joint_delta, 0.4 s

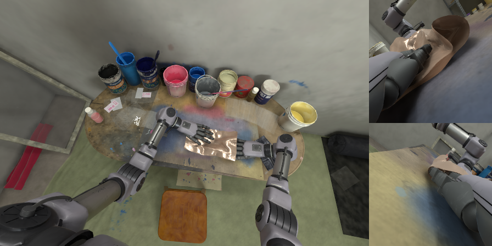R joints 34 6 50 60 -102 -105, 502 -156 460, -8 35 -93, -24 90 36, 29, tips 56 104 74, 30 143 97, 5 154 102, -20 145 98, -44 122 86. L joints 17 1 76 61 -87 -84, 490 88 456, 4 -40 -92, -9 91 -40, 30, tips 56 -104 74, 30 -143 97, 5 -154 102, -20 -144 98, -44 -122 85. Torso joints 157. Base. Camera 216 26 1248, 39 18 -91, 42 -91 0

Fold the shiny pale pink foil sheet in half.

R470496570486487538482t500500500i499496505m500490510r500500500l500500500 L499495493483501495486t500500500i500502504m500505505r500500501l500501501 B500500500
